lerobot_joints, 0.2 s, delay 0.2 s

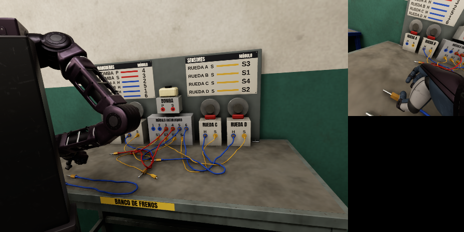R joints -43 30 -37 126 -57 -60 119, 203 -128 61, 37 28 -89, 72 -69 8, 13, tips 15 22 90, 15 58 92, 5 37 62, -8 34 55, -18 33 50. Torso joints 883. Base. Camera -688 -199 423, 88 -41 -22, -44 -90 -7
{"j1.pos": -43.1, "j2.pos": 29.7, "j3.pos": -36.7, "j4.pos": 126.2, "j5.pos": -57.0, "j6.pos": -59.9, "j7.pos": 119.4, "grip.pos": 16, "thumb_x.pos": 14.5, "thumb_y.pos": 21.7, "thumb_z.pos": 90.4, "index_x.pos": 14.6, "index_y.pos": 57.5, "index_z.pos": 92.0, "middle_x.pos": 5.4, "middle_y.pos": 36.8, "middle_z.pos": 62.4, "ring_x.pos": -8.5, "ring_y.pos": 34.0, "ring_z.pos": 55.4, "little_x.pos": -17.6, "little_y.pos": 32.6, "little_z.pos": 50.0, "t1.pos": 883.2, "forward.pos": 0.0, "left.pos": 0.0, "turn_left.pos": 0.0}

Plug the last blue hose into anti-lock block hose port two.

{"j1.pos": -42.1, "j2.pos": 29.8, "j3.pos": -36.2, "j4.pos": 124.5, "j5.pos": -54.5, "j6.pos": -58.6, "j7.pos": 119.7, "grip.pos": 16, "thumb_x.pos": 14.6, "thumb_y.pos": 21.5, "thumb_z.pos": 90.4, "index_x.pos": 14.7, "index_y.pos": 57.6, "index_z.pos": 91.9, "middle_x.pos": 5.4, "middle_y.pos": 36.8, "middle_z.pos": 62.0, "ring_x.pos": -8.5, "ring_y.pos": 34.0, "ring_z.pos": 55.5, "little_x.pos": -17.2, "little_y.pos": 32.7, "little_z.pos": 49.4, "t1.pos": 883.2, "forward.pos": 0.0, "left.pos": 0.0, "turn_left.pos": 0.0}
